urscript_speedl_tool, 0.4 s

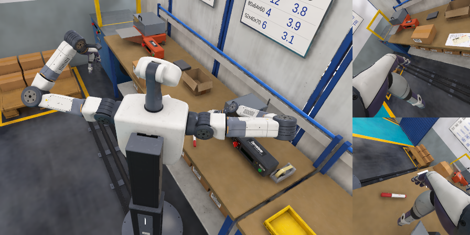R 264 1012 1004, -12 99 7, -88 -14 45, 96, tips 15 -12 123, 22 106 124, 4 106 126, -13 106 122, -28 104 102. L -406 707 1124, 0 100 0, -14 0 -99, 96, tips 15 12 123, 21 -106 124, 4 -106 125, -13 -107 122, -28 -104 102. Base. Camera 2055, 4 69 72, 100 -6 0

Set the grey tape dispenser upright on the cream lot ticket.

speedl(in_tool([0.010, -0.078, -0.008, 0.03, -0.03, 0.11]), a=5) # right
rq_move(0) # right
set_thumb([0.000, 0.000, 0.000]) # right
set_index([0.000, 0.000, 0.000]) # right
set_middle([0.000, 0.000, 0.000]) # right
set_ring([0.000, 0.000, 0.000]) # right
set_little([0.000, 0.000, 0.000]) # right
speedl(in_tool([0.000, 0.000, 0.000, 0.00, 0.00, 0.00]), a=5) # left
rq_move(0) # left
set_thumb([0.000, 0.000, 0.000]) # left
set_index([0.000, 0.000, 0.000]) # left
set_middle([0.000, 0.000, 0.000]) # left
set_ring([0.000, 0.000, 0.000]) # left
set_little([0.000, 0.000, 0.000]) # left
set_base([0.000, 0.000, 0.000])
